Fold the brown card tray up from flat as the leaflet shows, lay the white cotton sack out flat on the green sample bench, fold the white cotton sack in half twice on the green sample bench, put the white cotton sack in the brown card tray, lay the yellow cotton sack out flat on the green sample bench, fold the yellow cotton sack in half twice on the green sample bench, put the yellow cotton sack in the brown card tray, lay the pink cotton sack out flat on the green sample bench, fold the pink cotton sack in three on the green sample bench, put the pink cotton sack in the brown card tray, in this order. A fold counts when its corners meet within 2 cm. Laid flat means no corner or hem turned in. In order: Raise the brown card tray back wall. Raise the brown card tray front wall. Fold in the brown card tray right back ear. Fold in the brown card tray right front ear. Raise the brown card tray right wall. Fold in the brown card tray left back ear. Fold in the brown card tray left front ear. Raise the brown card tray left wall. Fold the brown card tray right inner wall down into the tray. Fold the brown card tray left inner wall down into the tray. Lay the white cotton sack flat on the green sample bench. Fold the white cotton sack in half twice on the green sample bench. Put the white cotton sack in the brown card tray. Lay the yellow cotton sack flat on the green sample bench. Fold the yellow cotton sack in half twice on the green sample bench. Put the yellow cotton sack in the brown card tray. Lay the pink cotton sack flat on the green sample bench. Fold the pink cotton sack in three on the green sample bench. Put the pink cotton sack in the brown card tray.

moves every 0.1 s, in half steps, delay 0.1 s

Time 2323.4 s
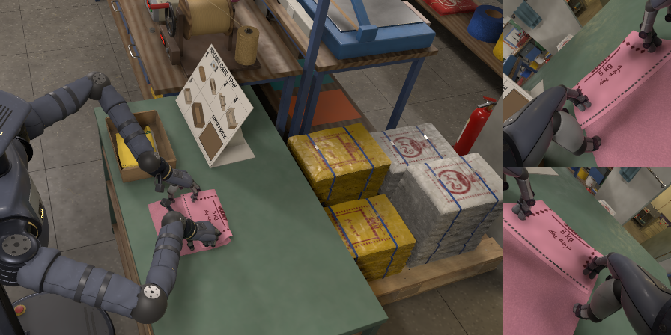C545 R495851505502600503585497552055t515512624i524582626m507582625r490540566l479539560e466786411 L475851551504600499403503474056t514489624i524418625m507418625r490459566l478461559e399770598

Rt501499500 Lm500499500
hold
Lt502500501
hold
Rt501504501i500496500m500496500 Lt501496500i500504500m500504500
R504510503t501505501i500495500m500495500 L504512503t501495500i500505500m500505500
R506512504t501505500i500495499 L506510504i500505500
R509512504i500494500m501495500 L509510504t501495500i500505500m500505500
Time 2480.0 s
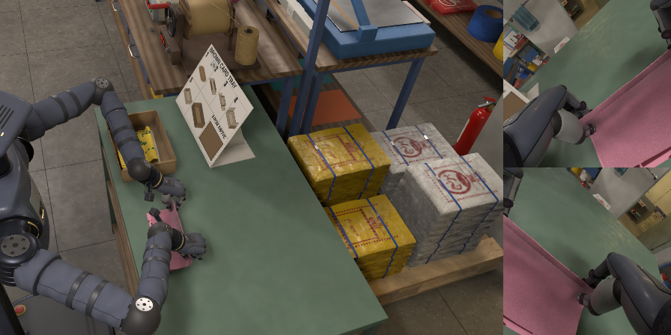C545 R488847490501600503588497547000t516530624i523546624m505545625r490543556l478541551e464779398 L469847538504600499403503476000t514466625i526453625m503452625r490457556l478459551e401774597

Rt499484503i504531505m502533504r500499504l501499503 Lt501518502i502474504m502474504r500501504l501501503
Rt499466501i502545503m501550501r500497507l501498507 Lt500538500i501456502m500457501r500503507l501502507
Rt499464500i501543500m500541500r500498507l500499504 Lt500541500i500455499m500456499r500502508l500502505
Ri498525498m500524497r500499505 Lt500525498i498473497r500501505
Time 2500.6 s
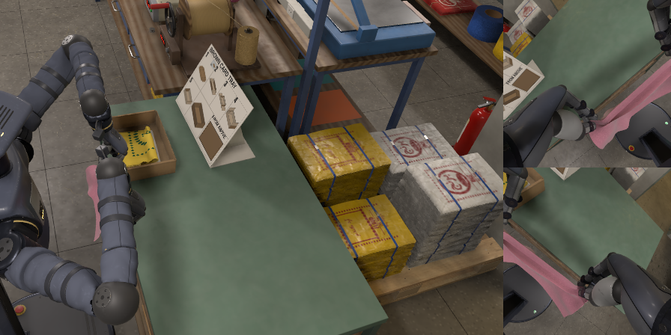C545 R438781470459590485578543545000t516540625i525551626m504549625r490543556l478542551e454743388 L420781518459590483412456481000t515462625i526452625m508450626r490457556l478458551e387735596

L491502496
hold
R501502502499498503500
hold
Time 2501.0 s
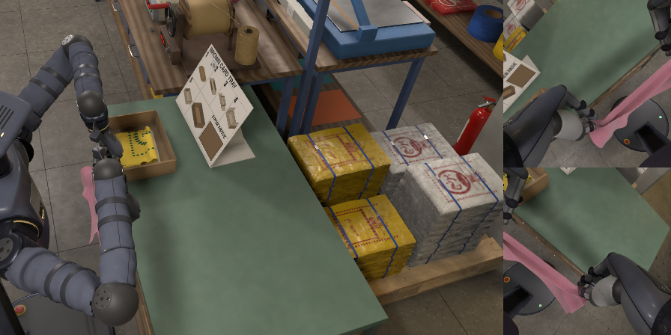C545 R434781469455588484576547544000t516540625i525551626m504549625r490543556l478542551e454744388 L416781516455587481414452482000t515462625i526452625m508450626r490457556l478458551e388735596

hold
hold
hold
hold
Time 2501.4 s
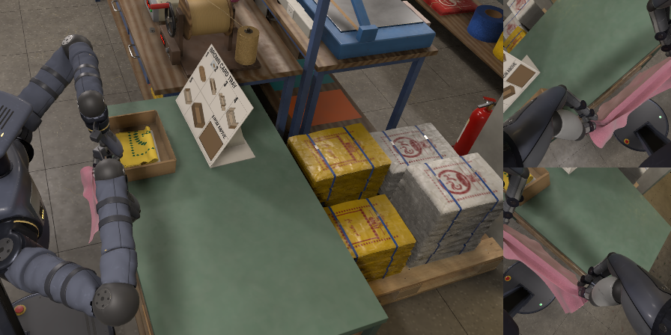C545 R434781469454587484576548544000t516540625i525551626m504549625r490543556l478542551e454744388 L416781516455587481414452482000t515462625i526452625m508450626r490457556l478458551e388735596

hold
R500518500e498502496 L500518500498500501500
R500540500499500503500 L500540500497500504500
R502564499498500505500 L500564500498500505500
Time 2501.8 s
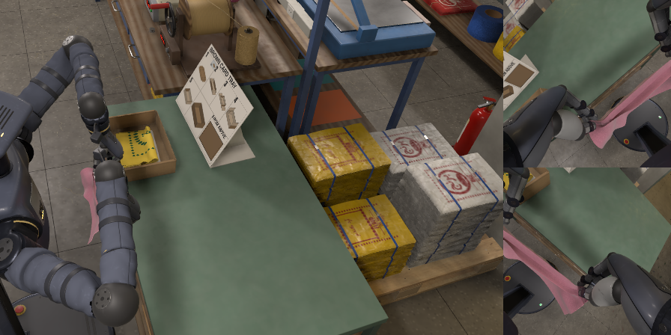C545 R434784469454587484575548544000t516540625i525551626m504549625r490543556l478542551e454744388 L416784516455587481415451482000t515462625i526452625m508450626r490457556l478458551e388736597

R502580499498500505500 L501582502498500505500
R502588499498502505500 L501588502498500505500
R503588501 L501588502497500504500e514540506
R511580503 L509582504500500500500
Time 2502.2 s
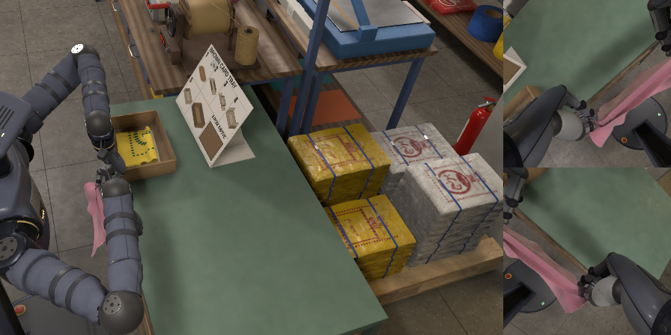C545 R434802469450585483573552543000t516540625i525551626m504549625r490543556l478542551e456752387 L416802516451585480417447483000t515462625i526452625m508450626r490457556l478458551e391744598

R524572508502500495500 L523572511502500495500
R544562516504500487500e507524505 L543560518506500486500
R559552524507500478500e507516505 L559552524507498478500
R566546527510500475500 L566546527508498476500
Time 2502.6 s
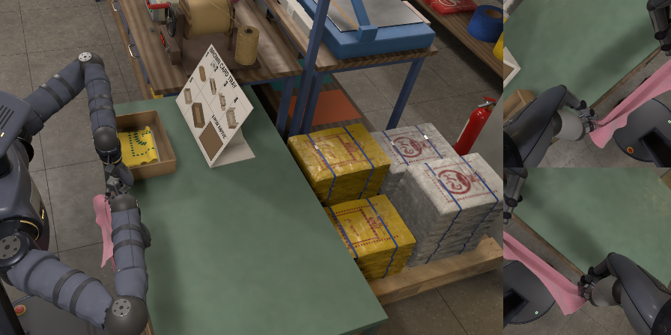C545 R441817472455588484576547544000t516540625i525551626m504549625r490543556l478542551e458759388 L423817519456588482414453481000t515462625i526452625m508450626r490457556l478458551e394752599

R567542526510500475500 L566544529510500475500
R570538527509500478500 L569540530511500477500
R574536527509500478500 L573536528509500478500e511514495
R577532528510500479500 L575532529508500480500
